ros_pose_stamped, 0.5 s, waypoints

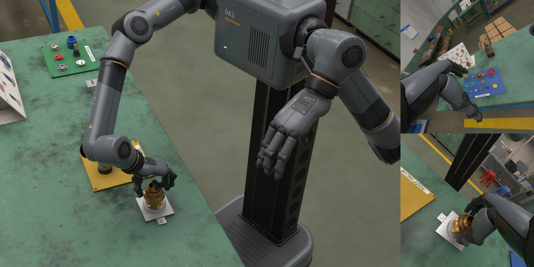R 497 25 76, 0 1 -100, -97 23 0, 60, tips 17 9 124, 27 84 125, 6 85 125, -13 40 67. L 452 404 430, 0 0 -100, -100 0 0, 96, tips 17 13 122, 29 -106 123, 6 -107 125, -18 -107 121. Base. Camera 1121 857 1106, -54 -56 -63, -73 68 2
right_pose: {position: {x: 0.4968, y: 0.0253, z: 0.0760}, orientation: {x: -0.619, y: 0.785, z: 0.002, w: 0.002}}
right_gripper: {position: 0.0596}
right_thumb: {thumb_x: 0.0167, thumb_y: 0.0086, thumb_z: 0.1235}
right_index: {index_x: 0.0270, index_y: 0.0844, index_z: 0.1245}
right_middle: {middle_x: 0.0056, middle_y: 0.0850, middle_z: 0.1246}
right_ring: {ring_x: -0.0131, ring_y: 0.0404, ring_z: 0.0668}
left_pose: {position: {x: 0.4519, y: 0.4045, z: 0.4304}, orientation: {x: -0.707, y: 0.707, z: 0.001, w: 0.000}}
left_gripper: {position: 0.0960}
left_thumb: {thumb_x: 0.0168, thumb_y: 0.0126, thumb_z: 0.1220}
left_index: {index_x: 0.0291, index_y: -0.1060, index_z: 0.1235}
left_middle: {middle_x: 0.0056, middle_y: -0.1069, middle_z: 0.1246}
left_ring: {ring_x: -0.0180, ring_y: -0.1070, ring_z: 0.1210}
base: {forward: 0.0000, left: 0.0000, turn_left: 0.000}

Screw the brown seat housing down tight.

right_pose: {position: {x: 0.4969, y: 0.0272, z: 0.0766}, orientation: {x: -0.936, y: 0.352, z: 0.002, w: 0.001}}
right_gripper: {position: 0.0600}
right_thumb: {thumb_x: 0.0168, thumb_y: 0.0086, thumb_z: 0.1234}
right_index: {index_x: 0.0270, index_y: 0.0842, index_z: 0.1245}
right_middle: {middle_x: 0.0056, middle_y: 0.0854, middle_z: 0.1238}
right_ring: {ring_x: -0.0132, ring_y: 0.0404, ring_z: 0.0666}
left_pose: {position: {x: 0.4517, y: 0.4047, z: 0.4303}, orientation: {x: -0.707, y: 0.707, z: 0.000, w: 0.000}}
